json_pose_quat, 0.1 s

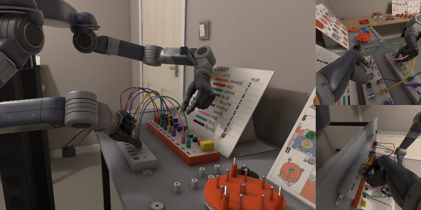R 393 -178 56, 66 41 -63, -50 87 4, 0, tips 14 38 123, 18 58 125, 7 45 63, -10 43 56, -22 42 51. L 532 -47 128, -50 -28 -82, -49 87 0, 9, tips 15 -29 125, 15 -63 125, 6 -43 74, -10 -40 66, -22 -39 59. Base. Camera 554 -814 316, -15 96 -22, 99 15 0
{"right": {"position": [0.393, -0.178, 0.056], "rotation": [0.413, -0.226, 0.873, 0.127], "gripper": 0.000, "thumb": [0.014, 0.038, 0.123], "index": [0.018, 0.058, 0.125], "middle": [0.007, 0.045, 0.063], "ring": [-0.010, 0.043, 0.056], "little": [-0.022, 0.042, 0.051]}, "left": {"position": [0.532, -0.047, 0.128], "rotation": [0.290, 0.242, -0.923, 0.076], "gripper": 0.009, "thumb": [0.015, -0.029, 0.125], "index": [0.015, -0.063, 0.125], "middle": [0.006, -0.043, 0.074], "ring": [-0.010, -0.040, 0.066], "little": [-0.022, -0.039, 0.059]}, "base": [0.000, 0.000, 0.000]}

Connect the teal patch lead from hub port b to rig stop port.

{"right": {"position": [0.395, -0.179, 0.052], "rotation": [0.411, -0.226, 0.874, 0.123], "thumb": [0.018, 0.058, 0.115], "index": [0.020, 0.036, 0.115]}, "left": {"position": [0.532, -0.048, 0.128], "rotation": [0.291, 0.242, -0.923, 0.076], "thumb": [0.015, -0.030, 0.125], "index": [0.016, -0.063, 0.125], "middle": [0.006, -0.044, 0.074], "little": [-0.021, -0.039, 0.059]}}
